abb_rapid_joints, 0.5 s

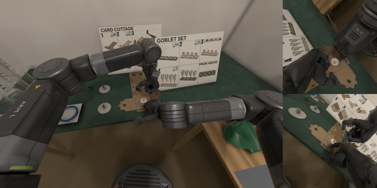R joints 87 32 -90 133 41 -87 82, 402 -30 19, 0 0 -100, 95 32 0, 0, tips 33 78 94, 28 108 122, 5 40 64, -10 37 59, -22 37 55. L joints 101 11 -85 79 90 -92 -10, 499 13 78, -12 55 -83, -18 81 56, 5, tips 16 -18 107, 19 -32 78, 6 -43 74, -10 -40 66, -22 -39 60. Torso joints 177. Base. Head 3 40. Camera 164 3 473, 64 4 -77, 5 -100 -1
T_ROB_R: MoveAbsJ [87.3,31.6,-89.6,132.7,41.0,-87.2,81.8], vmax, fine, tool0;
T_ROB_R: g_MoveTo 0.0;
T_ROB_R: Set_thumb [32.8,78.0,94.4];
T_ROB_R: Set_index [28.3,107.7,122.2];
T_ROB_R: Set_middle [5.2,40.5,63.5];
T_ROB_R: Set_ring [-10.0,37.3,59.1];
T_ROB_R: Set_little [-22.1,37.5,54.6];
T_ROB_L: MoveAbsJ [100.7,11.2,-85.2,79.3,90.1,-92.2,-9.5], vmax, fine, tool0;
T_ROB_L: g_MoveTo 5.3;
T_ROB_L: Set_thumb [15.7,-17.6,106.7];
T_ROB_L: Set_index [19.4,-32.3,78.3];
T_ROB_L: Set_middle [6.2,-43.4,74.1];
T_ROB_L: Set_ring [-9.9,-40.4,65.9];
T_ROB_L: Set_little [-21.6,-39.3,59.9];
Set_torso [176.9];
Set_base [0.0,0.0,0.0];
Set_head [3.1,40.1];

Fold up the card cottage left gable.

T_ROB_R: MoveAbsJ [90.6,38.9,-86.1,137.3,49.3,-79.1,68.4], vmax, fine, tool0;
T_ROB_R: Set_thumb [33.0,78.7,94.6];
T_ROB_R: Set_index [28.3,108.7,121.2];
T_ROB_R: Set_middle [5.2,40.5,63.4];
T_ROB_R: Set_ring [-9.8,37.3,58.9];
T_ROB_R: Set_little [-21.9,37.5,54.8];
T_ROB_L: MoveAbsJ [100.3,23.5,-80.3,90.7,92.8,-87.8,-11.7], vmax, fine, tool0;
T_ROB_L: g_MoveTo 5.2;
T_ROB_L: Set_thumb [15.7,-17.1,106.5];
T_ROB_L: Set_index [19.4,-32.2,78.3];
T_ROB_L: Set_middle [6.2,-43.4,74.2];
T_ROB_L: Set_ring [-10.0,-40.4,66.0];
T_ROB_L: Set_little [-21.4,-39.3,59.9];
Set_base [-0.1,0.2,0.0];
